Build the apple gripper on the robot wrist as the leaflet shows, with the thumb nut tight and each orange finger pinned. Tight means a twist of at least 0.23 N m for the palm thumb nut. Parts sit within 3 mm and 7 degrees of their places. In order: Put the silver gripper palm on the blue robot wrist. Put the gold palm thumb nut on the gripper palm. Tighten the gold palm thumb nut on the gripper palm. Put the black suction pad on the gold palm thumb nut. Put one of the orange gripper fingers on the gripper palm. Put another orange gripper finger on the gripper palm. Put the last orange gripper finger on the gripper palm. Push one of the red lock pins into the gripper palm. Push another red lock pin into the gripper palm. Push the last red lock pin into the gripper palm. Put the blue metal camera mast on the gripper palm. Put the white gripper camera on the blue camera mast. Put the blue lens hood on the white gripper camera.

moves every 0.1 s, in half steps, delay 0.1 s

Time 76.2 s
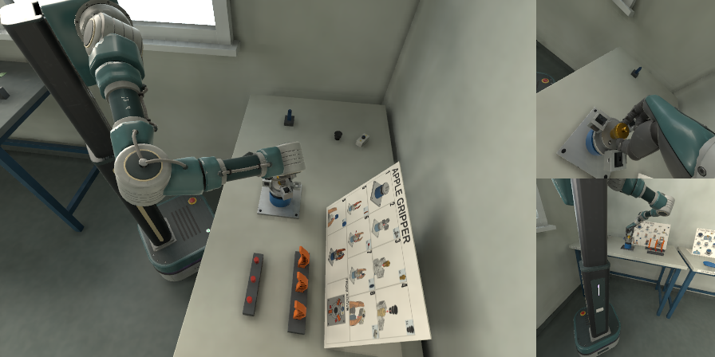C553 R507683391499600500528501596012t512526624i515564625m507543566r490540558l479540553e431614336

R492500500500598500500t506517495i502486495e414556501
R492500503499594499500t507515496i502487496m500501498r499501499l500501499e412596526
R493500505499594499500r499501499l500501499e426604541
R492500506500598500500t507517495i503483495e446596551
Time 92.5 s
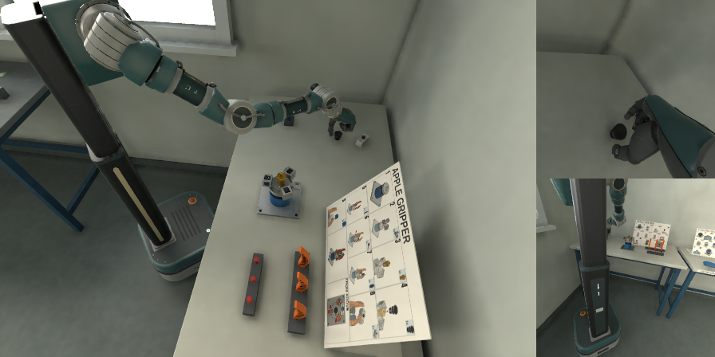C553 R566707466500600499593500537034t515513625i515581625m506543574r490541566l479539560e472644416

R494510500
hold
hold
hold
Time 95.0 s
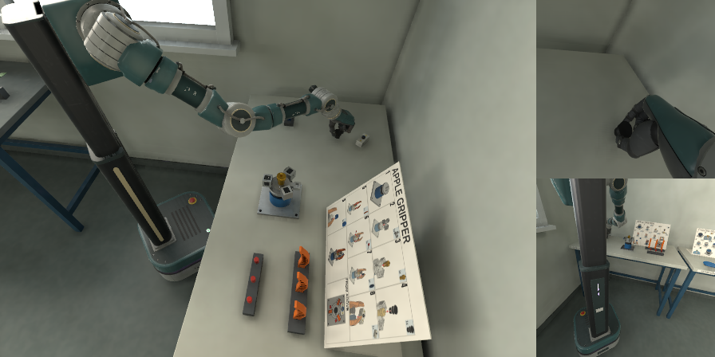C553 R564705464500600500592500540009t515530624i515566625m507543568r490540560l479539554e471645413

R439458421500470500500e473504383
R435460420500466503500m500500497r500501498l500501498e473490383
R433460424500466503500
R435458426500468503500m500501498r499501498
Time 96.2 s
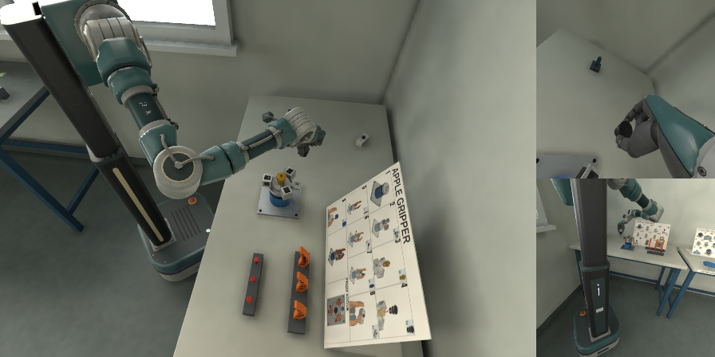C553 R522678411501600499543500591010t515530624i515566625m507545563r490542556l478541551e445623345

R436460424499468501500
R438462423499468501500
R445474427500472503500
R456488442501478501500
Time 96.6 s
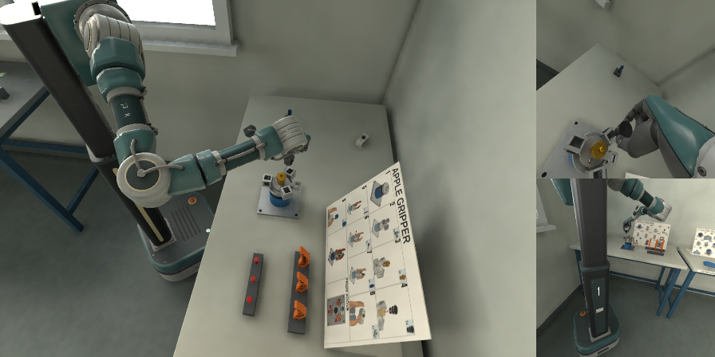C553 R509670396501600499521500598010t515530624i515566625m507545563r490542556l478541551e432622340

R472500462500486500500
R488510484499494501500
R498512496
R501506501499500501500
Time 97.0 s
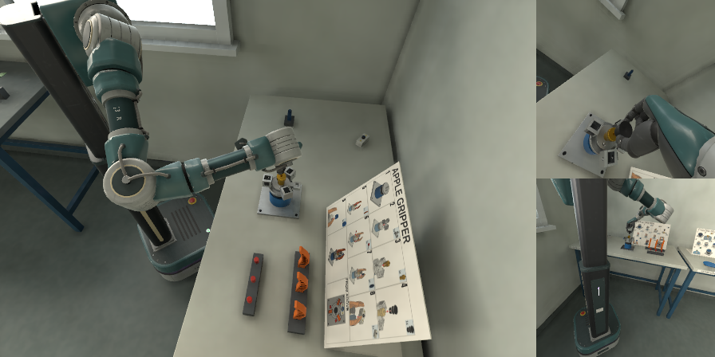C553 R505672391501600500514500599010t515530624i515566625m507545563r490542556l478541551e428624339

hold
hold
hold
R497502500501500499500
R497506500504500498500
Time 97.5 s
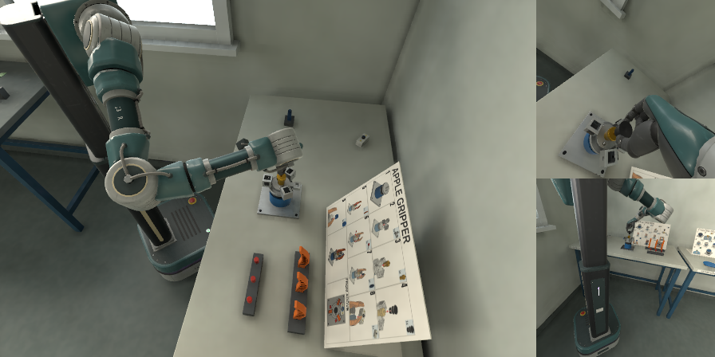C553 R506672391501600500514500599010t515530624i515566625m507545563r490542556l478541551e429624339

R499510501506500500500
R499510501
R497510500
R497510500
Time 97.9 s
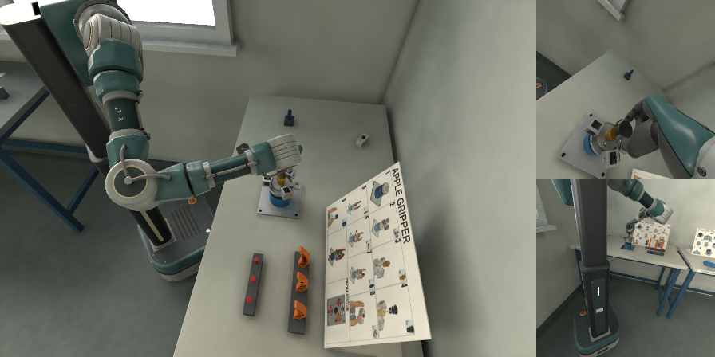C553 R506674391501600502514498599010t515530624i515566625m507545563r490542556l478541551e428625340

R497510500
R497510500
R497510500
R497512500
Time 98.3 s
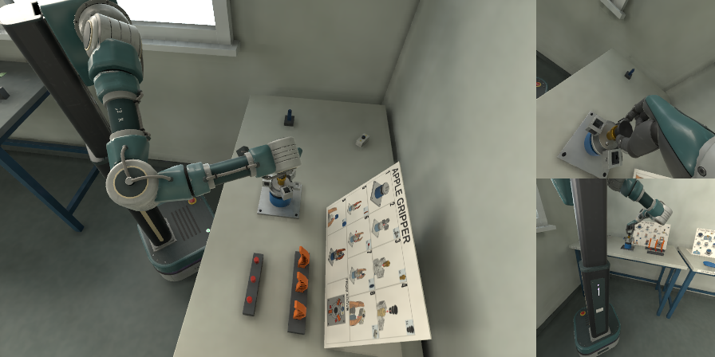C553 R506677391501600502514498599010t515531624i515566625m507545563r490542556l478541551e428626340

hold
R497506500
Rt501513496i503484495
hold
R499500501
hold
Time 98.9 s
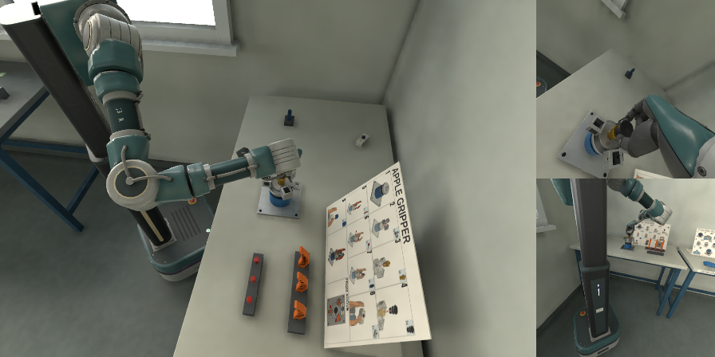C553 R506677391501600502514498599009t515531624i516565625m507545563r490542556l478541551e428626340

hold
hold
hold
R499498501
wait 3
R497502500t500508498i501491498
Rt500501500i500498500
R497502500t500499500i500501500
R497502500499500501500t500498500i500501500
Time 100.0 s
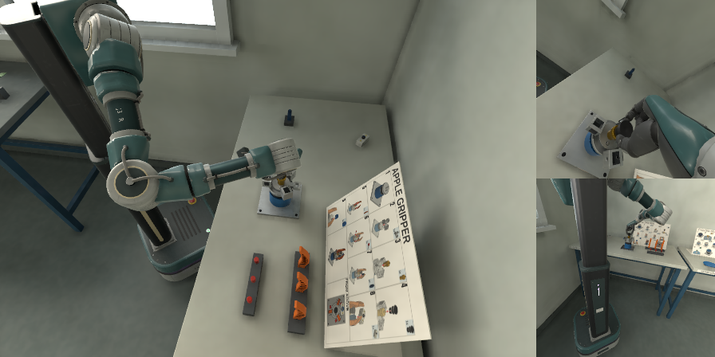C553 R506677391501600502514498599011t515530624i515567625m507545563r490542556l478541551e428626340

Rt500498500i500502500
R497494500t500497500i500502500
R500470500500498500500t500491500i500508500m500499503r500499502l500499501
R504444498501496496500t500490500i500508500m500499507r500499504l500499503
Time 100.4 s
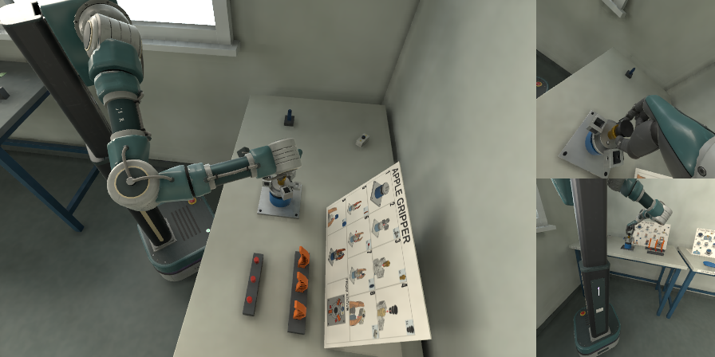C553 R506675390500600502514498599017t515526624i515571625m507544563r490542556l478541551e429625340

R529436491499486486500t500491500i500508500m500498507r500497505l501497504
R552442484499478477500i500503500m500500506r500499506l501499505
R558452482500478476500i500499500m500500505
R547464486500482479500i500498500r500501503l500500502
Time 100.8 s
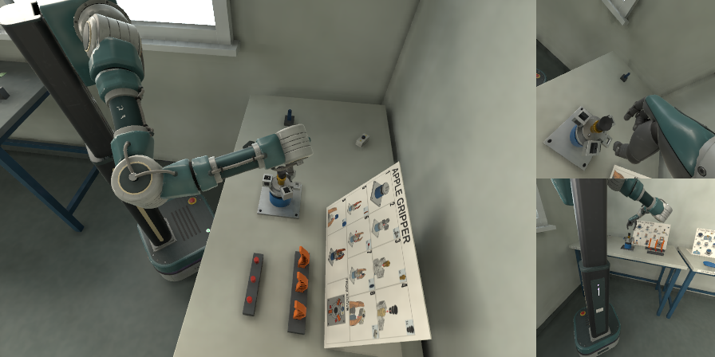C553 R516663387514599503501497600028t515518624i515578625m507543572r490540563l479539557e435622340

R531476493499488486500r500500502l500500502
R515488498500494492500r500500502
Rl500500502
R499498501
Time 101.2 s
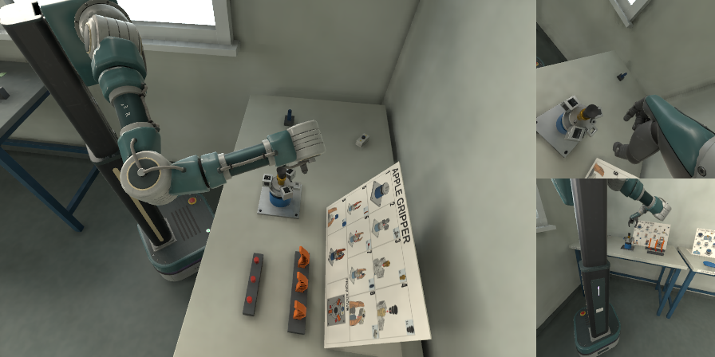C553 R521660386521598504494498600027t515517624i515576625m507543574r490541566l478539559e438620341

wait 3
R496498502500498500500
R496500502
R497500503500500500500
hold
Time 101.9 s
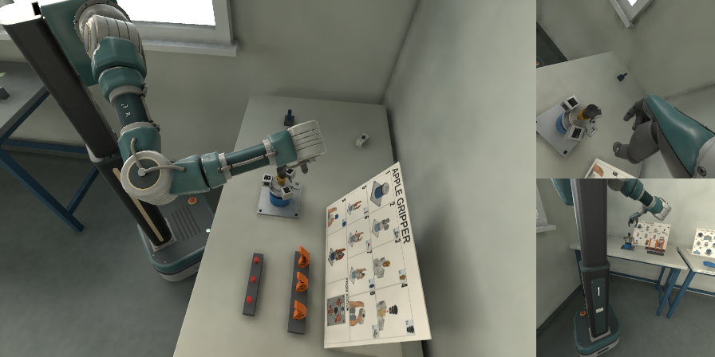C553 R521660386521598504494497600027t515517624i515576625m507543574r490541566l478539559e438620341

hold
R497498500
B500500499
B503498491
B507495475
B511492457
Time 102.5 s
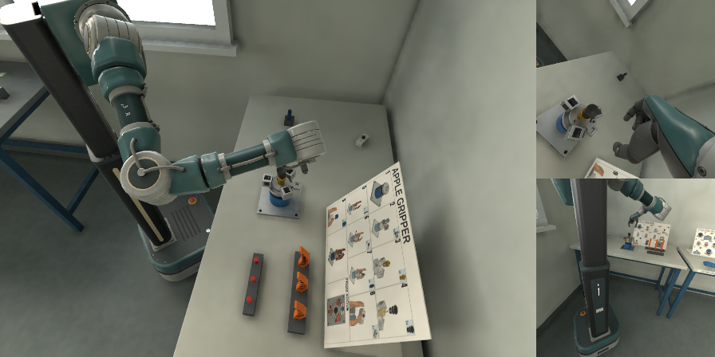C553 R521660384521598503496498600027t515517624i515576625m507543574r490541566l478539559e436620339

B514489444
B517487437
B517487435
B516488438
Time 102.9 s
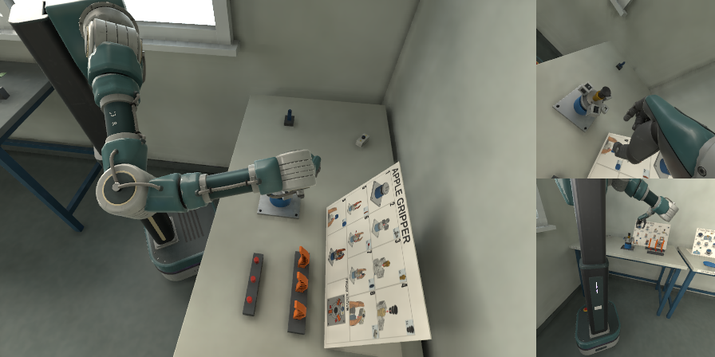C553 R517660358521598500513497599027t515517624i515576625m507543574r490541566l478539559e425620328

B514490447
B510493461
B506496478
hold
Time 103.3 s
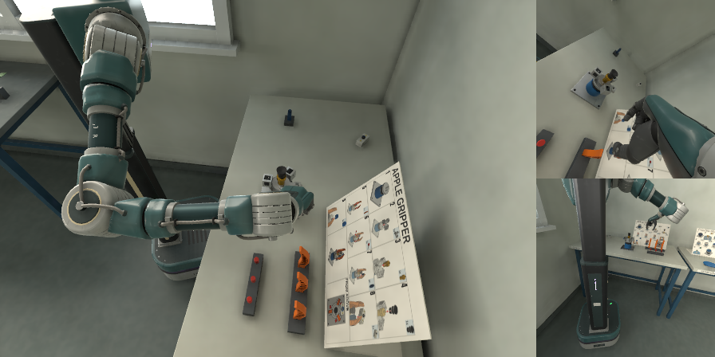C553 R510660338521598497527497596027t515517624i515576625m507543574r490541566l478539559e416620322

hold
hold
hold
hold
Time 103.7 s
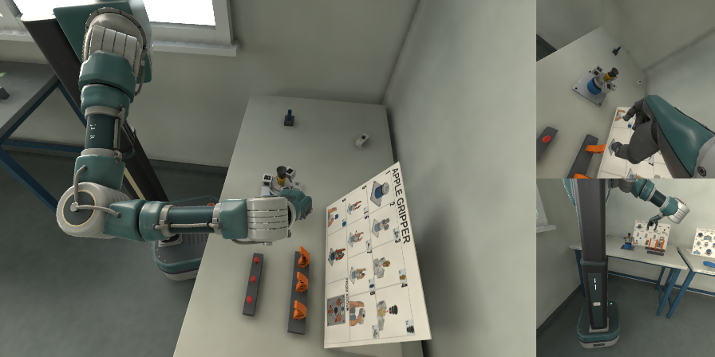C553 R510660338521598497527497596027t515517624i515576625m507543574r490541566l478539559e416620322

R508522494497494495500
R518546486497488489500
R526562480495486485500
R529566480493484483500
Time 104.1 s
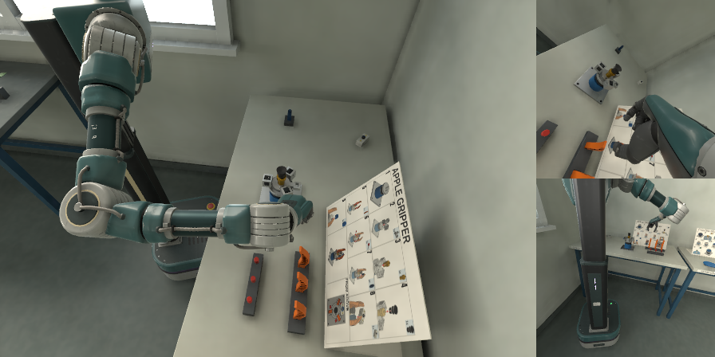C553 R513667335526597496522498598027t515517624i515576625m507543574r490541566l478539559e419622323

R522554485495488488500
R511538491497494492500
R503522497
R497512500
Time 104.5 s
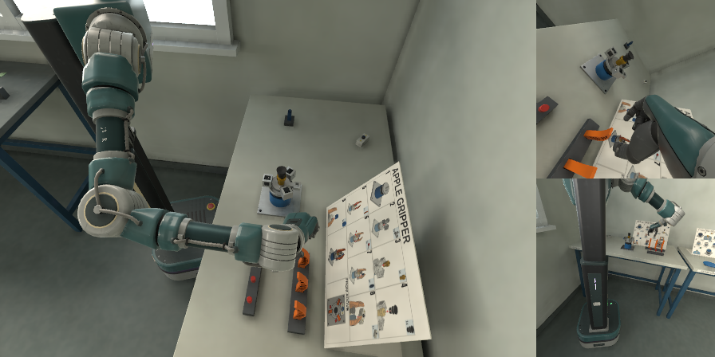C553 R518677332533594496514499599027t515517624i515576625m507543574r490541566l478539559e422625325

hold
R499500501
hold
hold
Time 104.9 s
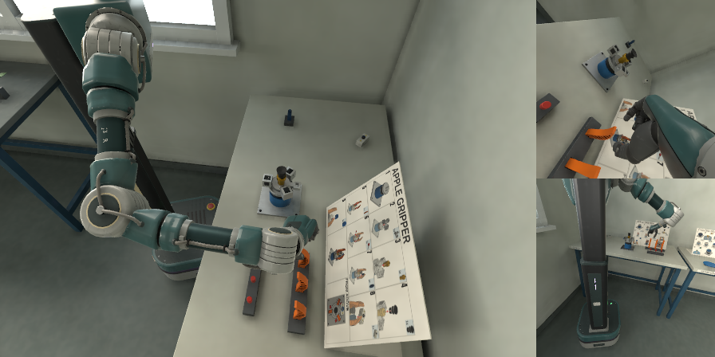C553 R518679331534594495514500599027t515517624i515576625m507543574r490541566l478539559e423626325

hold
R499522501500498500500t500505500i500495500
R501546499
R504550498i500495500
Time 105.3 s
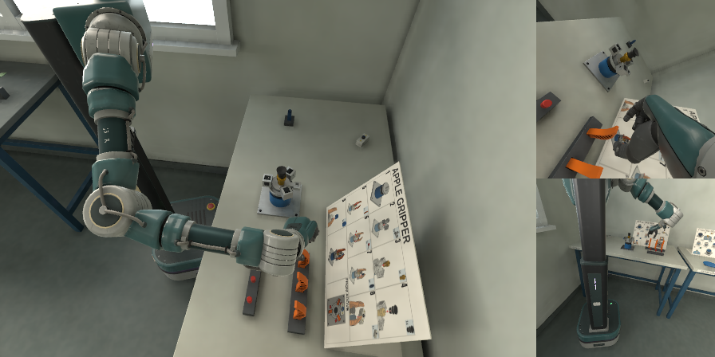C553 R518684331534594496514499599022t515521624i515573625m507543574r490541566l478539559e424628327

R504538498t500503500i500495500e516512509
R503524500t500503500
R500512500t500503500i500495500
R497504503t500503500i500495500
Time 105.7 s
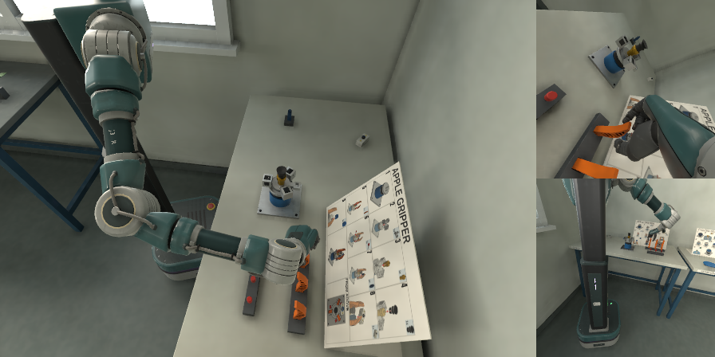C553 R520690331534594496514499599016t515524624i515568625m507543574r490541566l478539559e426630328

Rt500503500i500495500
Rt500503500i500495500
Rt500504500i500495500
Ri500495500
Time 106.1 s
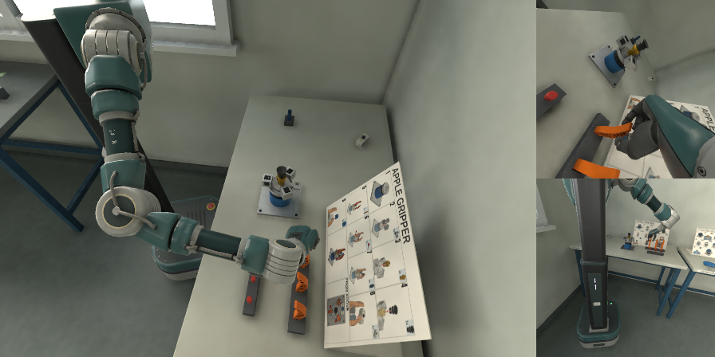C553 R520690331534594496514500599011t515527624i516562626m507543574r490541566l478539559e426630328

Rt500504500i501495500
Rt500504500i501495500
Rt499500500i500498500
Rt500504499i501495498r500500499l501500499
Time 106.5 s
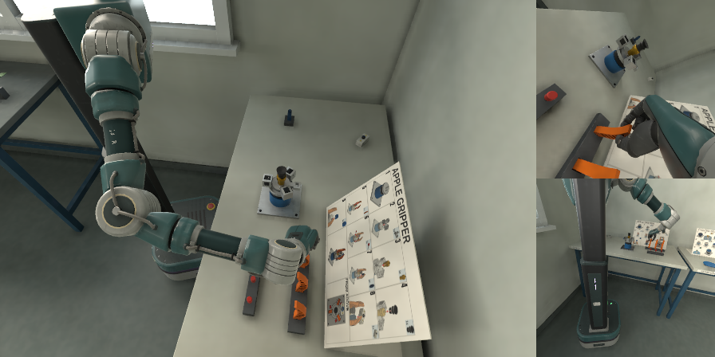C553 R520690331534594496514500599006t515530625i516558626m507543574r490541566l478539559e426630328

Rt500508497i501491496m500500497r500500497l501500497
Rt501509498i501492497
Rt501509498i501492498m500500497r500500497l501500497
Rt501509498m500500497r500500497l501501497
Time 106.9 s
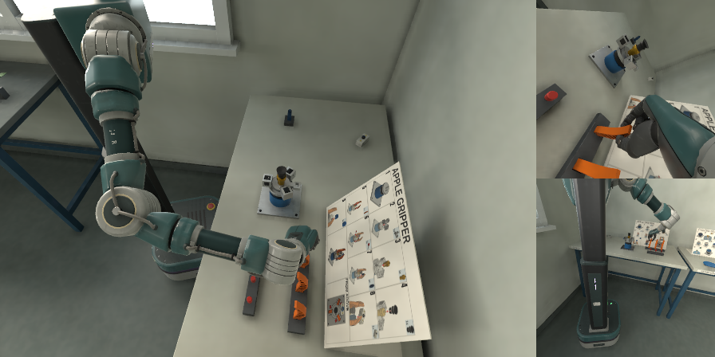C553 R520690331534594496514500599005t515530624i516557625m507543571r491540563l479539556e426630328

Rm500500497
Ri502491497m500500497r499500497l500500498
R497490500m500500497r499500497l500500498
R497480500
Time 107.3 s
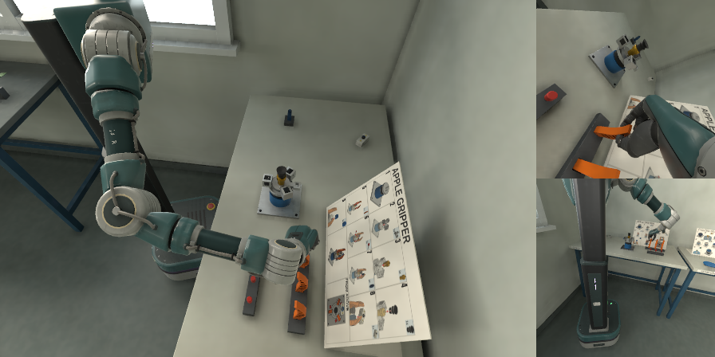C553 R520690331534594496514499599005t516530624i517557626m507543567r490540559l479540553e426630328

R497470503m500500497r500501498l500501498
R496462507499498499500
R493450523499490499500
R490442544500482500500m500501498r500501499l500501499
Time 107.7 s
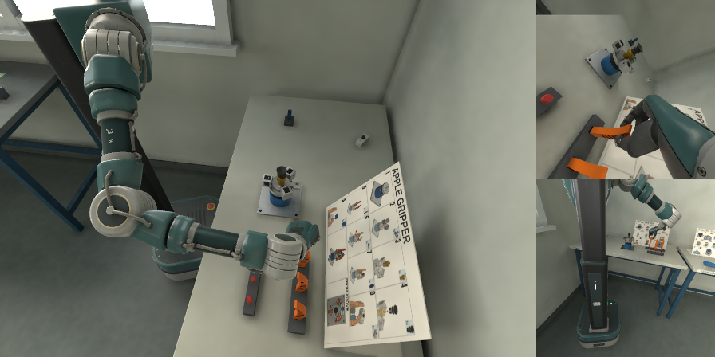C553 R519683331534594496512500599005t516530624i517557626m507543565r490541557l479540552e425628327

R490448566499474499500
R488462583497468500500
R487468590499462501500t501509498m500501499r500501499e520488499
R488468589500462500500e527486500
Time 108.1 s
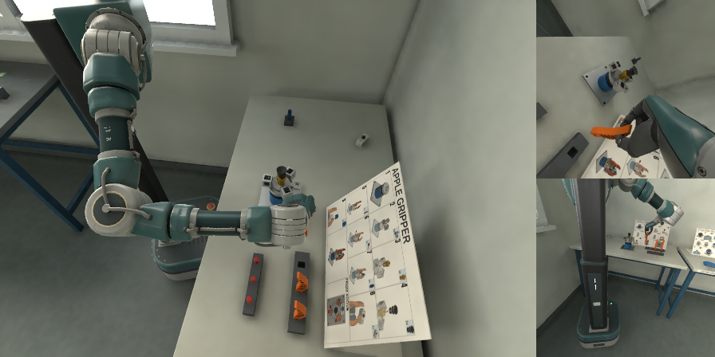C553 R517674347534594501491502600005t516530624i517557626m507544563r490542557l478541551e425625325

R488470589500462497500
R488470591499462499500
R488470591499462499500
R490470590500464500500
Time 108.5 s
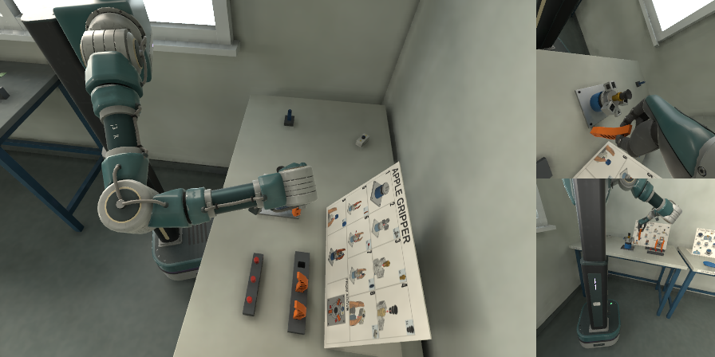C553 R516667366534594510463503593006t516530624i517557626m507545562r490543556l478541551e432623326

R490472590500464500500
R490474590499462499500
R490476593499462499500
R490476590500464500500
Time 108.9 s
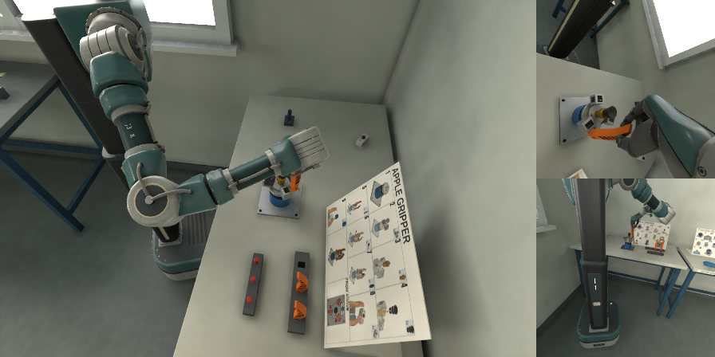C553 R514661388530594519436505577006t515530624i517557626m507545562r490543556l478541551e445627333

R490484574500470500500
R490496553500478500500t503509498
R492506527
R493510507
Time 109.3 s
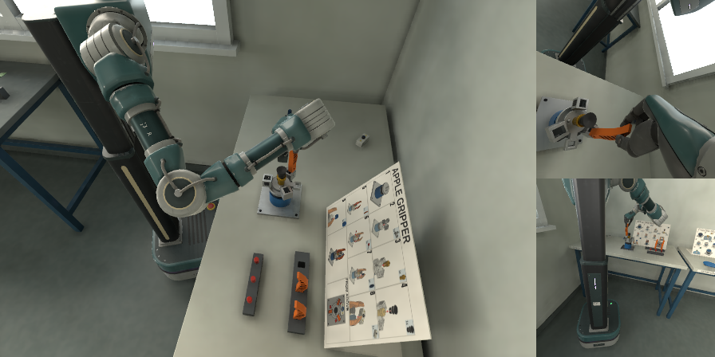C553 R512660400526594523424505565006t516530624i517557626m507545562r490543556l478541551e452630339

R496508499501500499500
hold
hold
hold
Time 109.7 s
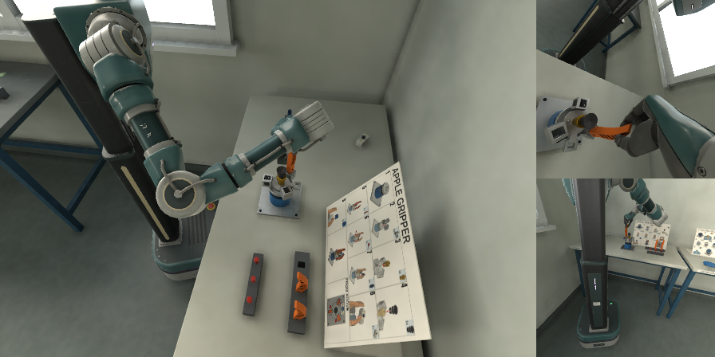C553 R512661400526594524424505565006t517530624i517557626m507545562r490543556l478541551e451631339

R497500500501498501500
R497502497506496503500
R498502496507496504500
R499502499506496503500
R499500501
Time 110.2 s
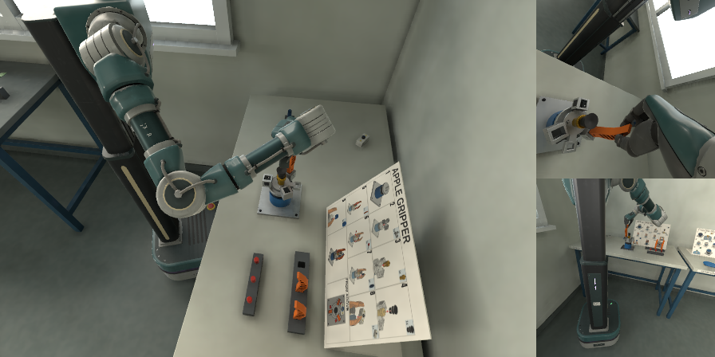C553 R512662399524593528423501563006t517530624i517557626m507545562r490543556l478541551e451632340

hold
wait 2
R497500500
Rt500509497
hold
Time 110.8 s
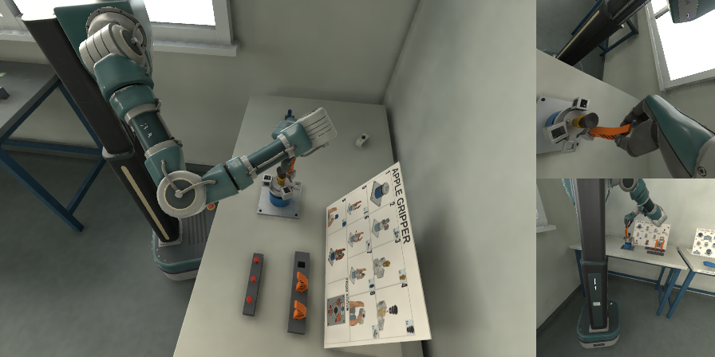C553 R512662399523593529422500563006t517530624i517557626m507545562r490543556l478541551e451632340

hold
R496498502500498500500
hold
R497500500
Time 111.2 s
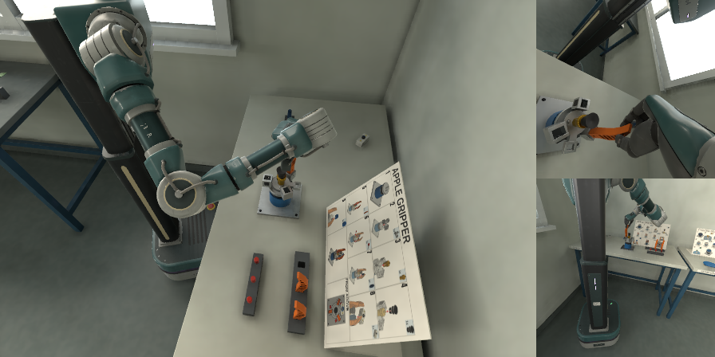C553 R512662399523593529422500562006t517530624i517557626m507545562r490543556l478541551e452632340

R497506500
R499510501
R499512501
R497498503
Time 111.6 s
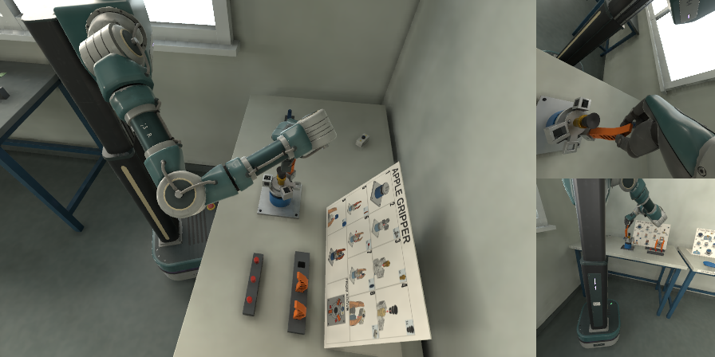C553 R512663399523593529422500562005t516531624i517557626m507545562r490543556l478541551e451632340

hold
hold
hold
hold
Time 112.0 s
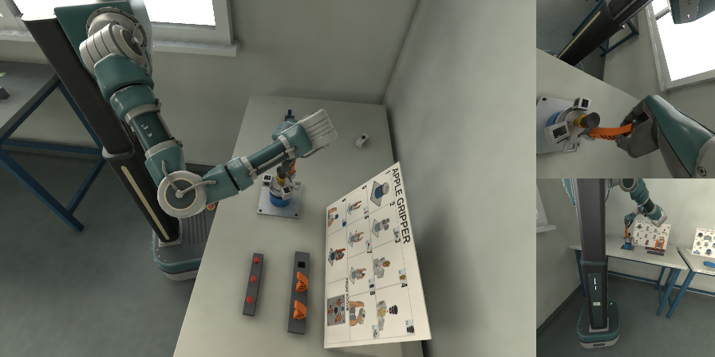C553 R512663399523593529422500562005t516531624i517557626m507545562r490543556l478541551e451632340

R497498500
R499498501
R499494501
R497492503
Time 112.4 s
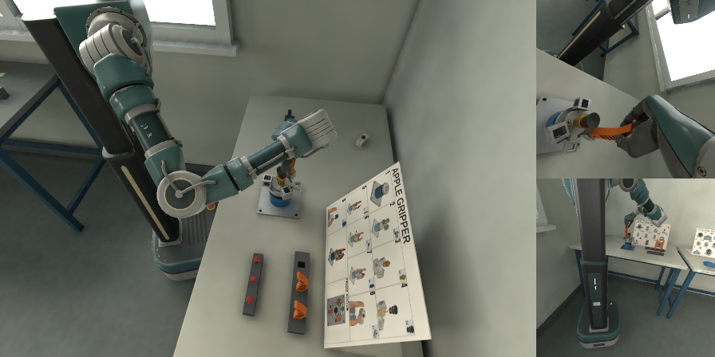C553 R512663399523593529422500562005t516531624i517557626m507545562r490543556l478541551e451632340

hold
hold
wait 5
R497500500503500500500
R497500500504500501500
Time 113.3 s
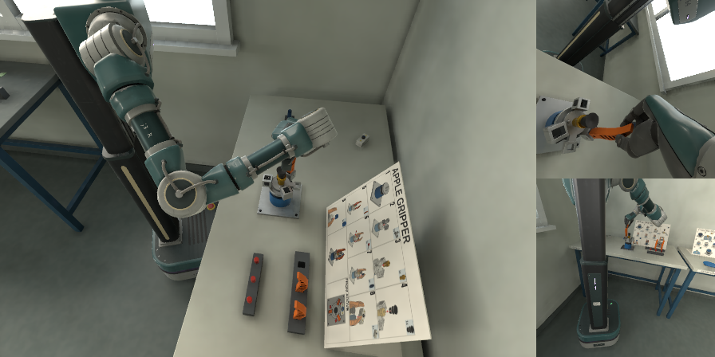C553 R512662399523593530422499562005t516531624i517557626m507545562r490543556l478541551e451632340

R499500499504500504500
R499500501504502504500
R499500501
hold
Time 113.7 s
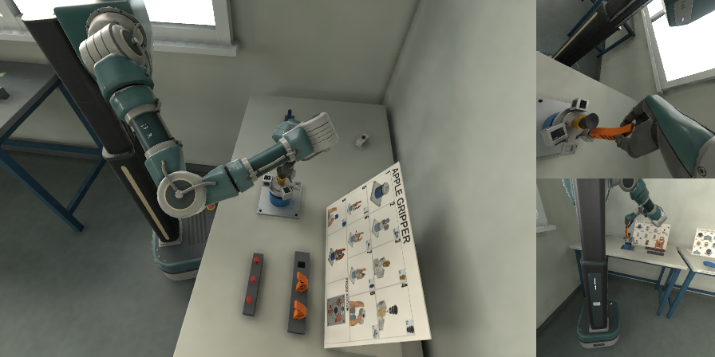C553 R512662399521592532422496563005t516531624i517557626m507545562r490543556l478541551e451633340

hold
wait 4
R499502501t502508498
R497506503
R497510503
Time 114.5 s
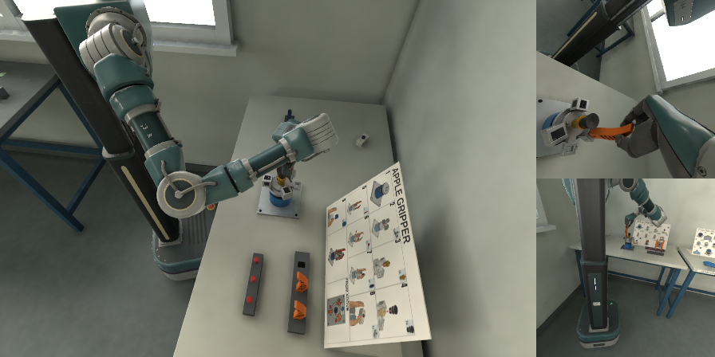C553 R512663399521592532422496563006t517531624i517557626m507545562r490543556l478541551e451633340

R497510503
R497510503
R497512503
R499512501
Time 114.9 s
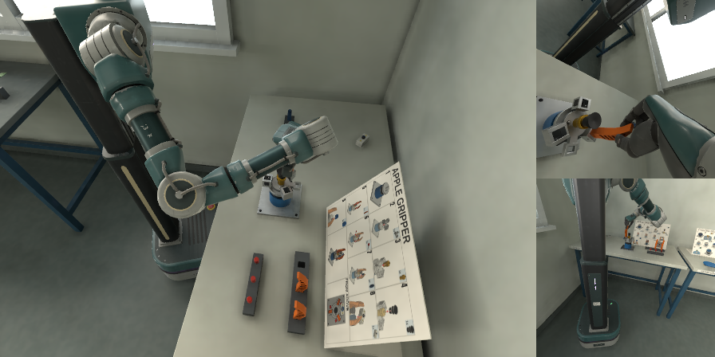C553 R512665399521592533422496563006t517530624i517557626m507545562r490543556l478541551e451633340

R499510501
R499510501
R497510503
R497510503
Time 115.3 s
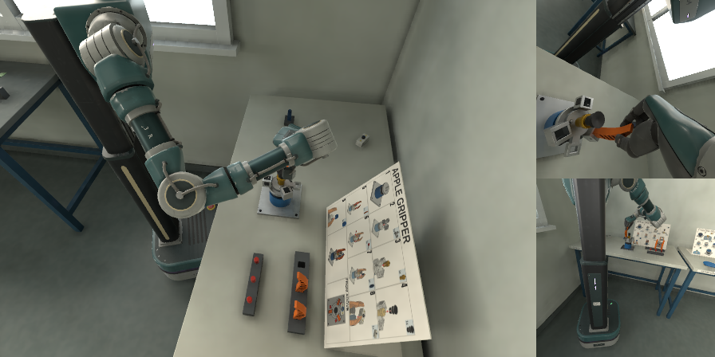C553 R512668399521592532422496563006t517530624i517557626m507545562r490543556l478541551e451634341

hold
R497502500
R499500501
hold
